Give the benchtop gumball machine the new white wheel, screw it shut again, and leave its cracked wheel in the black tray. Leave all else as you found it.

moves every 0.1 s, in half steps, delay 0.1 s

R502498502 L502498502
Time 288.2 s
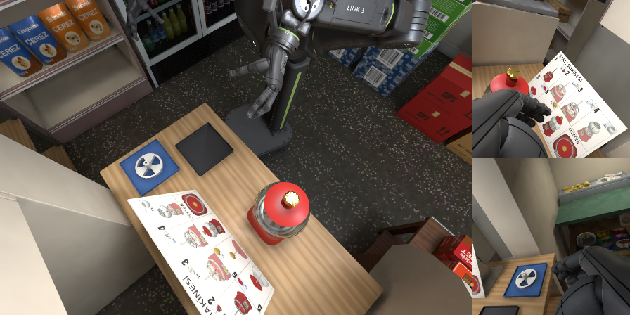C566 R424627423552554434416515447081t513490603i518589604m503589605r489590602l476588586e426637531 L501599331418554481460470587081t513510603i518411604m503411605r489410602l476412586e597593376

R502496502 L502496502
R502486502e500488500 L502486502e500488500
R500474502e500474500 L502474502e500474500
R500458502e500460500 L502458504e500458500
R502446504e500450498 L502446504e498448498
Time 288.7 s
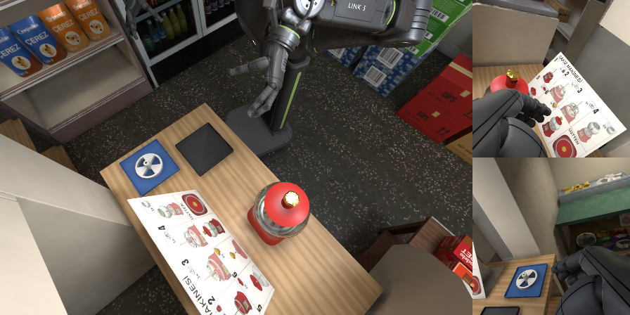C566 R424625423552554434416515447081t513490603i518589604m503589605r489590602l476588586e426635531 L501597331418554481460470587081t513510603i518411604m503411605r489410602l476412586e597591376

R502434504e500442498 L502434504e496442498
R502434502e500442498 L500434502e496442498
R502440502e500444498 L500440502e496444500
R502450502e500450500 L502448502e498448500
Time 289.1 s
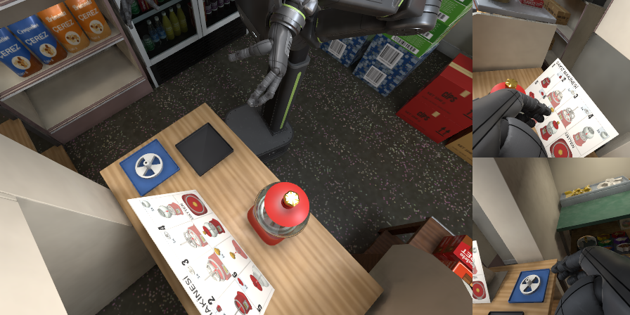C566 R424615423552554434416515447081t513490603i518589604m503589605r489590602l476588586e426626530 L501586331418554481460470587081t513510603i518411604m503411605r489410602l476412586e597582376

R502450502e500450500 L502448502e500450500
R502452502e500452500 L502450504e500450500
R502448502e500452500 L502448504e500450500
R502452502e500452500 L502452502e500450498
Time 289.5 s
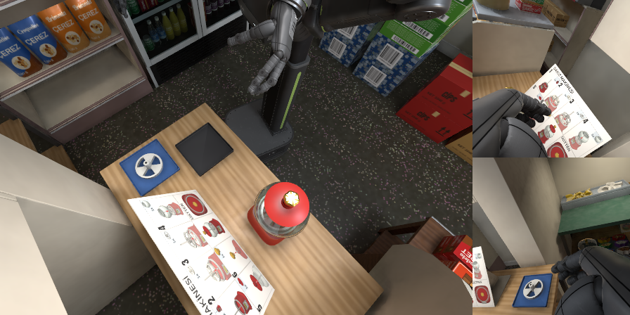C566 R424606423552554434416515447081t513490603i518589604m503589605r489590602l476588586e426617530 L501577331418554481460470587081t513510603i518411604m503411605r489410602l476412586e597573376

R500448504e500450500 L502448502e500448498
R502446504e500446500 L502444502e498446498
R502446504e500448500 L502446504e498446500
R502446502e500448500 L502446504e498446500
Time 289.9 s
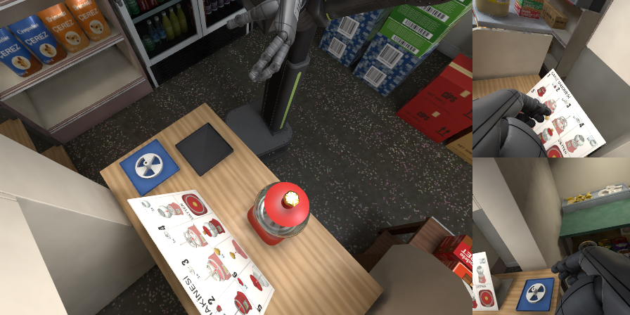C566 R424596423552554434416515447081t513490603i518589604m503589605r489590602l476588586e426606530 L501567331418554481460470587081t513510603i518411604m503411605r489410602l476412586e597562376

R502448502e500448500 L502448504e500448500
R502448502e500448500 L502448502e500448498
R502454502e500452502 L502454502e500450498
R500466502e502462504 L502466502e502458498
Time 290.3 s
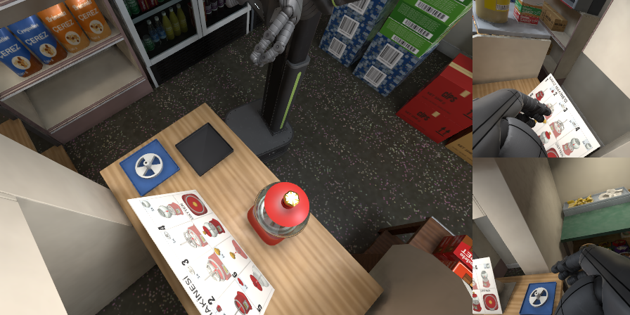C566 R424588423552554434416515447081t513490603i518589604m503589605r489590602l476588586e426597531 L501559331418554481460470587081t513510603i518411604m503411605r489410602l476412586e597553376

R500480502 L500480504
hold
hold
L502496502
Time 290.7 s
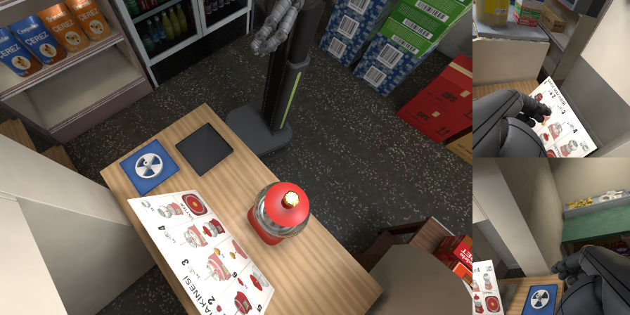C566 R424585423552554434416515447081t513490603i518589604m503589605r489590602l476588586e426594531 L501556331418554481460470587081t513510603i518411604m503411605r489410602l476412586e597550376

hold
hold
hold
B500501501
R502498504 B499506503
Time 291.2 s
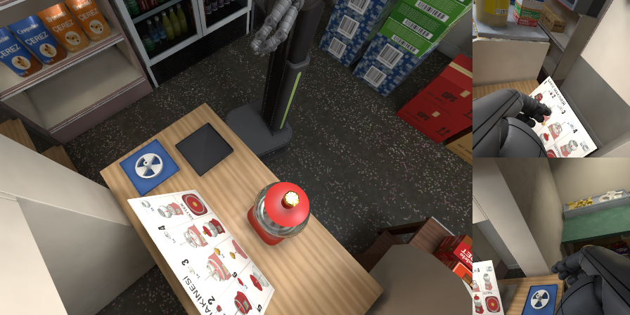C566 R424584423552554434416515447081t513490603i518589604m503589605r489590602l476588586e426594531 L501555331418554481460470587081t513510603i518411604m503411605r489410602l476412586e597550376

B498515506
B497524509
B495531512
B494538515
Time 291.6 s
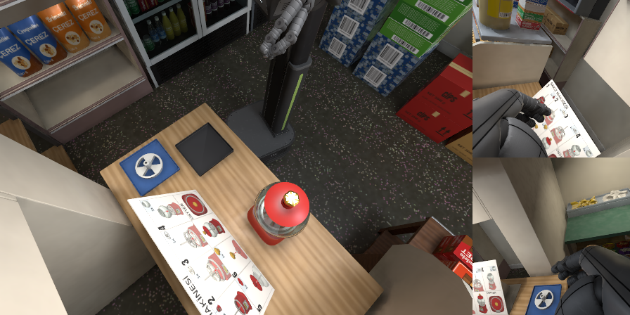C566 R429584415553554435418515445081t513490603i518589604m503589605r489590602l476588586e430594519 L507555325418554479458470586081t513510603i518411604m503411605r489410602l476412586e605550370

B493545518
B492551521
B492555523
B491558523
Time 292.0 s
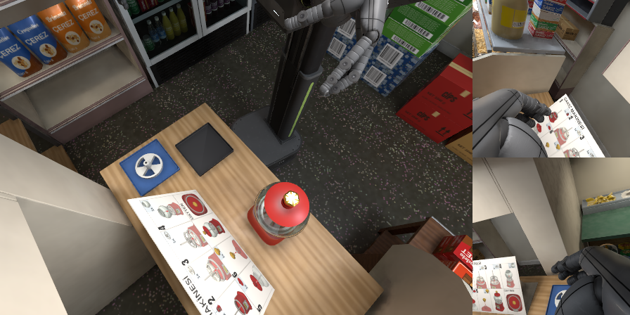C566 R444584391557554438421515441081t513490603i518589604m503589605r489590602l476588586e439594495 L528555305420554475454470583081t513510603i518411604m503411605r489410602l476412586e623550356

B491560524
B491561525
B491560525
B491559524
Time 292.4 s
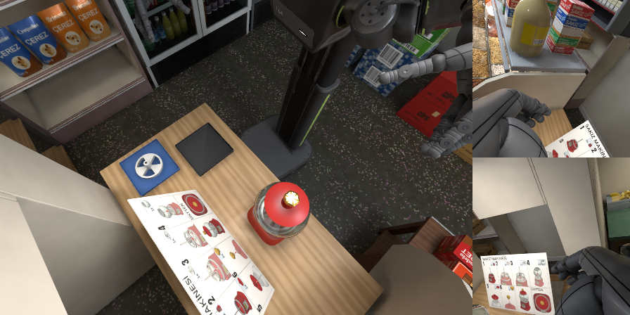C566 R466584361561554442426515435081t513490603i518589604m503589605r489590602l476588586e453594465 L556555282422554469447470580081t513510603i518411604m503411605r489410602l476412586e647550340

B491556522
B492551520
B493546519
B494540517
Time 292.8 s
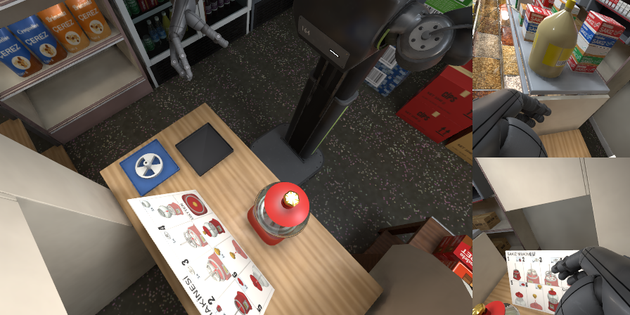C566 R487584336565554447430515430081t513490603i518589604m503589605r489590602l476588586e466594440 L582556263424554464442470576081t513510603i518411604m503411605r489410602l476412586e668549328

B495532513
B496524510
B498517507
B499508503
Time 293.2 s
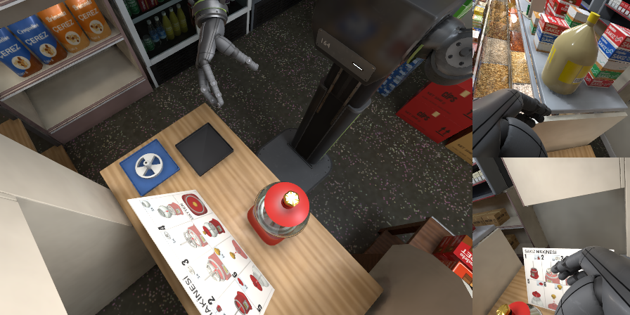C566 R499584324567554449433515428081t513490603i518589604m503589605r489590602l476588586e473594430 L596556255425554461440470574081t513510603i518411604m503411605r489410602l476412586e677549324

hold
hold
hold
hold
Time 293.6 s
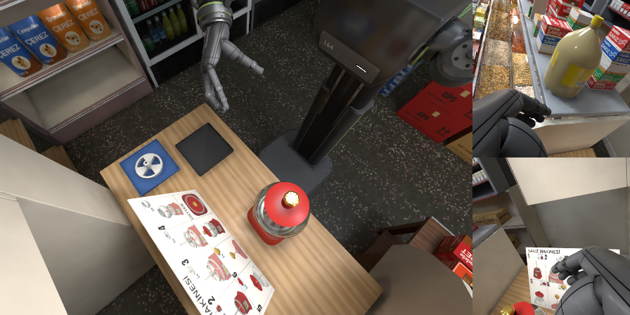C566 R499584323567554449433515427081t513490603i518589604m503589605r489590602l476588586e474594428 L597555254426554460439470574081t513510603i518411604m503411605r489410602l476412586e679549323

hold
hold
Li499500500m500508500r500503501
Li497500500m500529494r500520500l501510505
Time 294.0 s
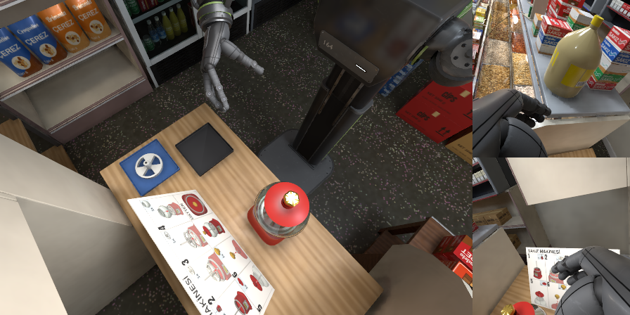C566 R500584322567554449433515427081t513490603i518589604m503589605r489590602l476588586e474594428 L598555254425554461439470574081t513510603i518411604m503411605r489410602l476412586e679550323

Li496500500m501547476r501549484l504536503
Li496500500m502543464r502552463l506553484
Lm502525467r502535457l505544462
Lm501508481l502520462
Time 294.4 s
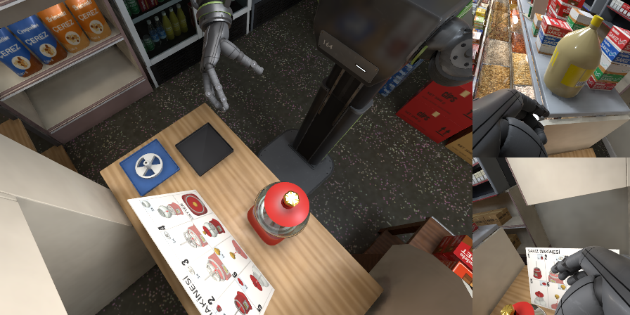C566 R500584323567554449433515427081t513490603i518589604m503589605r489590602l476588586e474594428 L598555254426554461439470574062t513510603i513411604m505460578r491463579l481458583e679550323

Lm500502492l501503479
Lm500500495l500499493
Lr500499496l500500497
Ri499500500m500492500r500497501 Ll500500498
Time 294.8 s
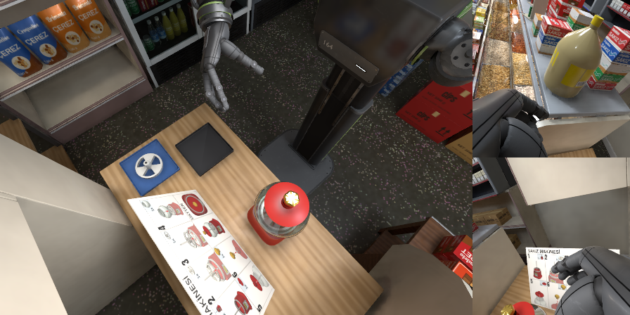C566 R500584323567554449433515427081t513490603i518589604m503589605r489590602l476588586e474594428 L598555254426554461439470574060t513511603i513412604m505463564r492467559l482468552e679550323

Ri497500500m500471494r500480500l501490505 Ll500500499
Ri496500500m501453476r501451484l504464503
Ri496500500m502457464r502449462l506447484
Rm502475467r502466456l505456462
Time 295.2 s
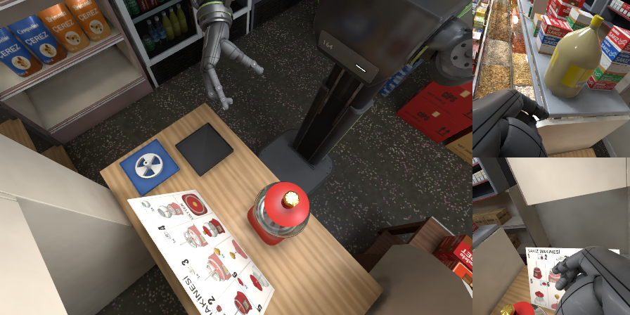C566 R500584323567554449433515427073t513490603i515589604m503561599r490567602l478576591e474594428 L598555254426554461439470574060t513511603i513412604m505463563r492466556l482467550e679550323

Rm501492481r501489470l502480462
Rm500498492l501497479
Rm500500495r500500498l500501493
Rr500500498
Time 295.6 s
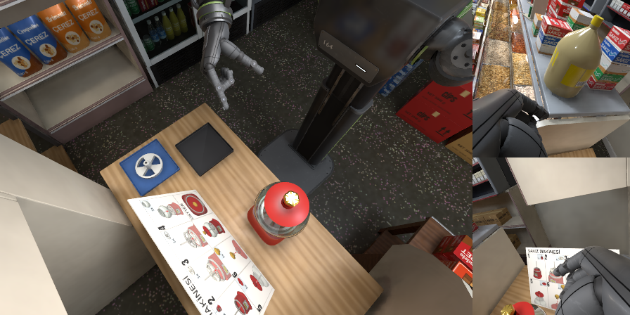C566 R500584323567554449433515427060t513489603i513588604m505536566r491533559l482532553e474594428 L598555254426554461439470574060t513511603i513412604m505463563r492466556l482467550e679550323

L502508498502504500500
Rl500500499 L501526488504514498500
Rr500500498 L497552474508528496500e512554453
L482582463508544492500e510582427
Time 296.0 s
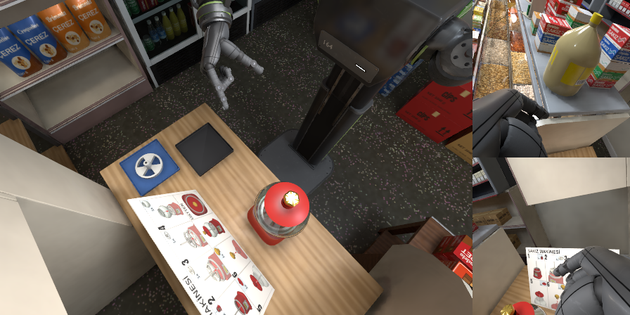C566 R500584323567554449433515427060t513489603i513588604m505537563r491533557l482533551e474594428 L598558253424555465443469576060t513511603i513412604m505463563r492466556l482467550e680554319

L458610458507562488500e501606404
L422632464503580484500e482620387
L383644484495596480500e455624376
L344644512485608479500e427618372
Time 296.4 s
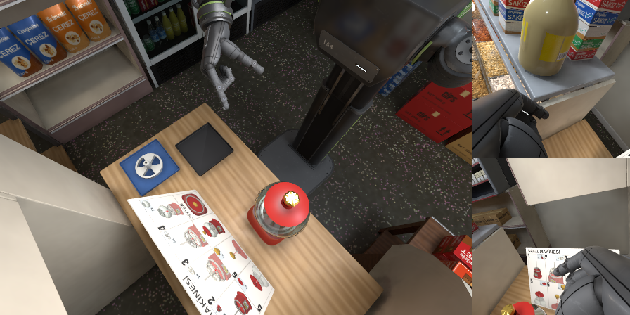C566 R500584322567554449433515427060t513489603i513588604m505537563r491533556l482533550e474594428 L589578246421561498473469591060t513511603i513412604m505463563r492466556l482467550e678573301

L318634542473616477500e399600373
L309616570463616478500e378580384
L318596588457612480500
Re498500498 L341576594455600484500e374532423
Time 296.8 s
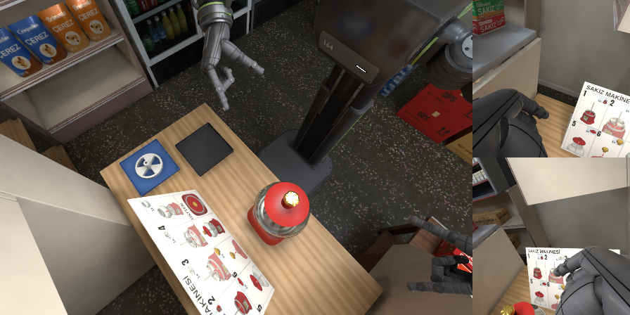C566 R500584322567554449433515427060t513489603i513588604m505537563r491533556l482533550e474594428 L560601254443574535535483592060t513511603i513412604m505463563r492466556l482467550e659589281

Re500500496 L372558587457584486500e391510444
L409538569463564490500e416494460
L448522547476540495500e445496477
L477510523488520499500e473498487
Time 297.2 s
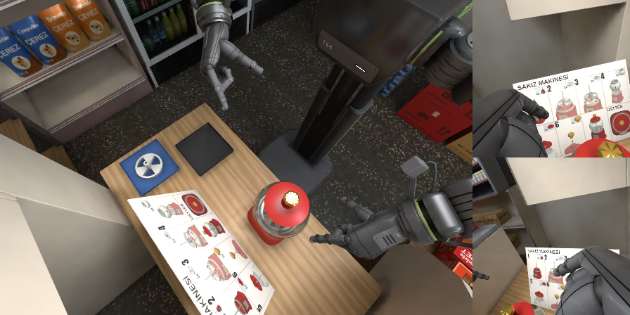C566 R500584322567554449433515427060t513489603i513588604m505537563r491533556l482533550e474594428 L540611267466586538571497570060t513511603i513412604m505463563r492466556l482467550e646590274

hold
hold
hold
hold
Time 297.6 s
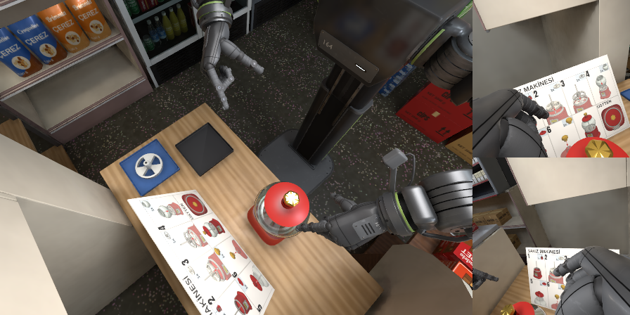C566 R500584323567554449433515427060t513489603i513588604m505537563r491533556l482533550e474594428 L537612269470588536577500563060t513511603i513412604m505463563r492466556l482467550e643590273

L500498504
hold
R500504506t500503501i500497501
R501520514502502506500t500509501i500491501
R499542524505504512500t500511501i500488501
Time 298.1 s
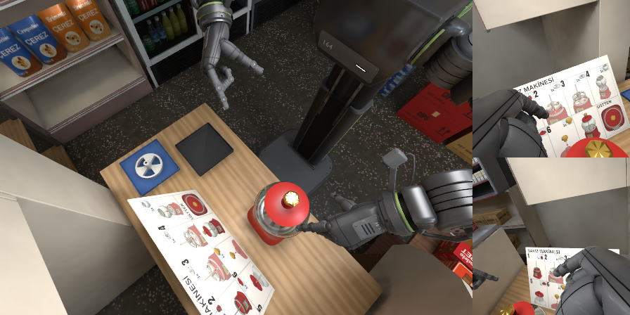C566 R500585323567555449433515428056t513492604i513584605m505537563r491533556l482533550e474594429 L537612269470588536577500564060t513511603i513412604m505463563r492466556l482467550e643590273

R500570536507504520500t500512500i500490500
R496592546507506524500t500510500
R497604552509506528500t500505500i500501499
R499608554509508528500t500504500i500497500
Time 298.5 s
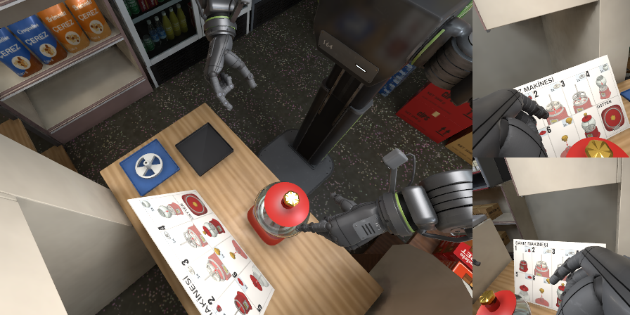C566 R499600330557565450429509431038t513505604i513574606m505537563r491533556l482533550e475598437 L537612269470588537577500564060t513511603i513412604m505463563r492466556l482467550e643590273

R499598550509506526500t500510500i500492500m500500499r500501499l500500499
R500586542507506522500t500502500i500498500r500501500
R500566532507504518500t500507500i500494500
R501548524505504514500t500496500i500502500l501500500
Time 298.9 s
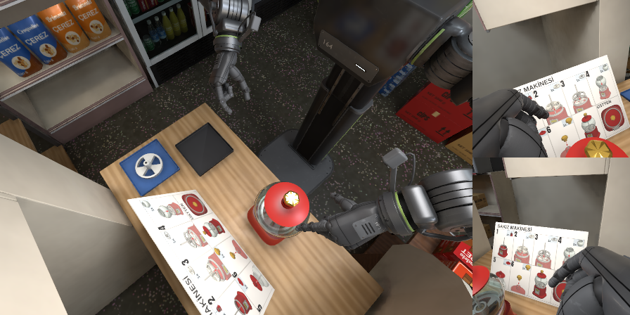C566 R498616337545574451425502434030t513511605i513570606m505537562r491534555l482533550e477603446 L537612269470588536577500564060t513511603i513412604m505463563r492466556l482467550e643590273

R501526514t500497500m500500501
R500512508
hold
hold
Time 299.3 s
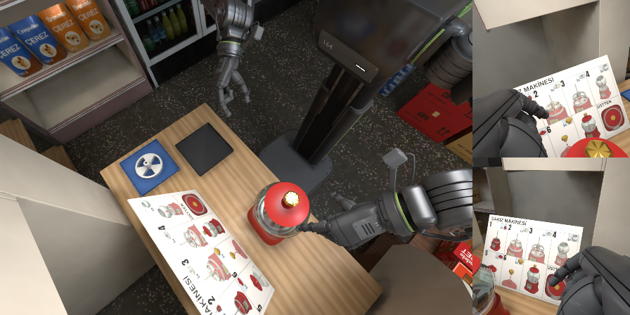C566 R498620339542576451425500434033t513508605i513571606m505537563r491534556l482533550e478604447 L537612269470588536577500564060t513511603i513412604m505463563r492466556l482467550e643590273

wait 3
R502498504
hold
R502498504
hold
hold
L500500504496508500500t500497501i500503501
L498500506494516500500t500491501i500509501
L494500508490526501500t500489501i500512501
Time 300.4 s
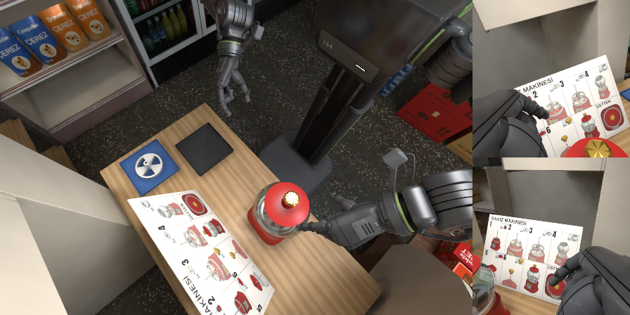C566 R498619339542576451425500434033t513508605i513571606m505537563r491534556l482533550e478604448 L537612270471589536580501560055t513508604i513416605m505463563r492466556l482467550e642590273

L493500510488534501500t500488500i500510500
L493500512486540501500t500489500
L493502514484542501500t500495500i500500499
L493502514484542501500t500496500i500503500
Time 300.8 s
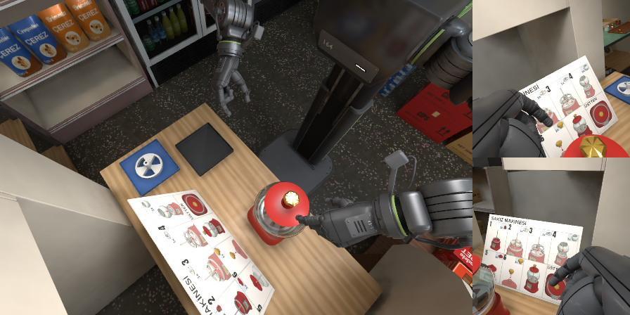C566 R498619339542576451425500434033t513508605i513571606m505537563r491534556l482533550e478604447 L536613271478591535589505544038t513495604i513426606m505463563r492466556l482467550e640590272

L493502514484542501500t500495500i500504500m500500499
L493500514484542501500t501483498i501516499m500500498r500500498l500499498
L491500515484542503500t500499500i500501500m500500499r501500500l501500500
L491502515484542503500m500500501r500500501
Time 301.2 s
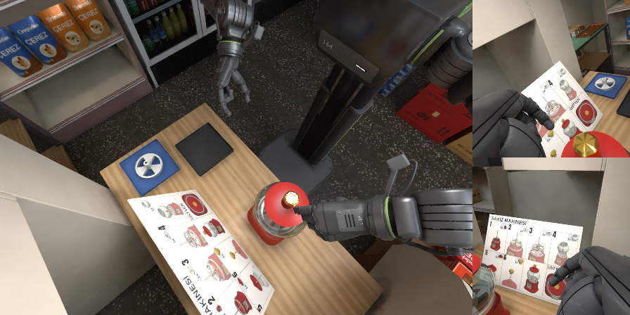C566 R498619339542576451425500434033t513508605i513571606m505537563r491534556l482533550e478604447 L534613273487595530598508516021t513484604i513436605m505463561r492466555l482467549e636591271

L493502514484542501500m500500501r500500501l500500501
L493502514484542501500e470498494
L493500514486542501500
L493502514486542501500
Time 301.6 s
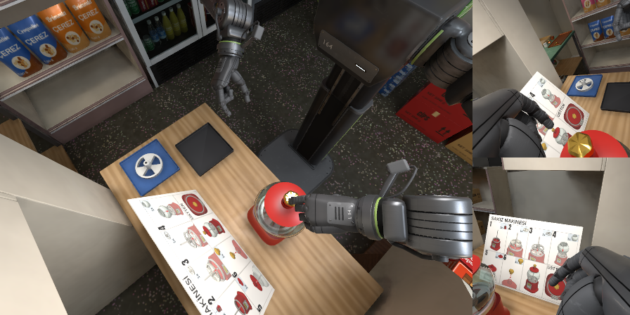C566 R498619339542576451425500434033t513508605i513571606m505537563r491534556l482533550e478604448 L533614275493597524599510490033t513492604i513429606m505463562r492466556l482467550e631591270

L493502514484542501500
L493502514484542501500
L493502514484542501500
L495502514484542501500
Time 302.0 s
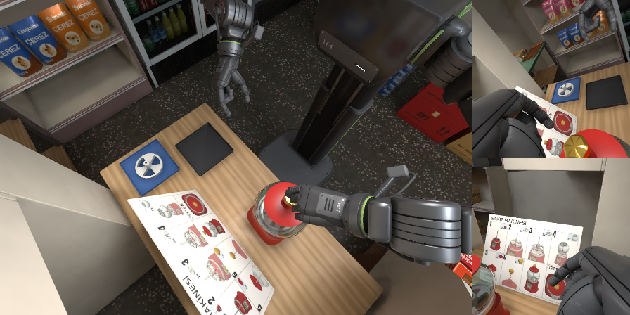C566 R498619339542576451425500434033t513508605i513571606m505537563r491534556l482533550e478604448 L532615277498599516593508465033t513492604i513429606m505463562r492466556l482467550e625592269

L495502514484542501500
L493500516484542501500e466490498
L493502514484540501500e468480498
Re500500496 L495502514486538501500e472474499
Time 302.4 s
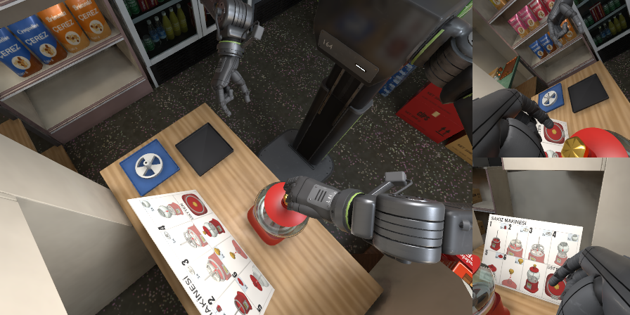C566 R498619339542576451425500434033t513508605i513571606m505537563r491534556l482533550e478604448 L530615279500600507582504442033t513492604i513429606m505463562r492466556l482467550e619591269

Re500500496 L497506512488532501500e476476499
L499514510492524500500e484480501
L498522506494516500500e488484501
L500520504
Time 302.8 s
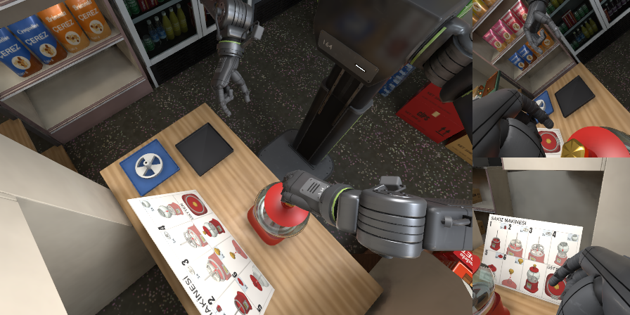C566 R498619339542576451425500434033t513508605i513571606m505537563r491534556l482533550e478604448 L530618280500600501571500430033t513492604i513429606m505463562r492466556l482467550e617587269

hold
hold
hold
hold
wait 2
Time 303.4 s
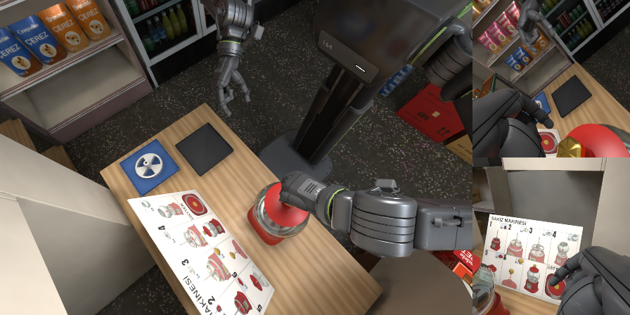C566 R498619339542576451425500434033t513508605i513571606m505537563r491534556l482533550e478604448 L530619280500600500570500429033t513492604i513429606m505463562r492466556l482467550e617587269

L504498504
hold
hold
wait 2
L498516500t500497500i500501500
